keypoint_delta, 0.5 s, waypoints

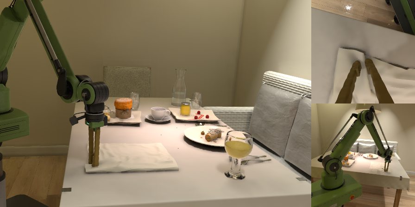R -201 480 1108, 0 100 0, -61 0 79, 10. Camera 499, 1 22 98, 100 -6 0

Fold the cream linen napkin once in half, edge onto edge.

R501501498497501504503501496
